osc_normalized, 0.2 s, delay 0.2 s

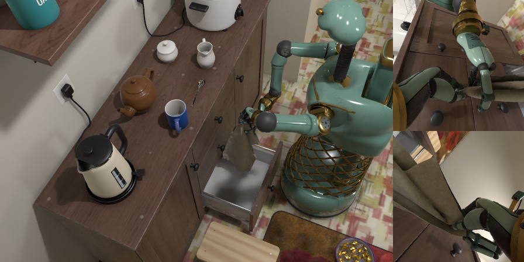R 379 134 585, 79 60 -14, -60 80 0, 14, tips 9 37 105, 18 41 105, 3 87 105. L 381 147 616, 50 23 -84, -58 80 -12, 0, tips 12 -35 105, 18 -42 105, 4 -38 105. Camera 16 1059 2068, 30 -46 -84, -90 -42 -10

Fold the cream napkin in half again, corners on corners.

[0.000, 0.000, 0.000, 0.000, 0.000, 0.000, 1.00, 0.000, 0.000, 0.000, 0.000, 0.000, 0.000, 0.000, 0.000, 0.000, 0.002, -0.009, -0.004, 0.000, 0.000, 0.000, 0.99, 0.000, 0.000, 0.000, 0.000, 0.000, 0.000, 0.000, 0.000, 0.000]
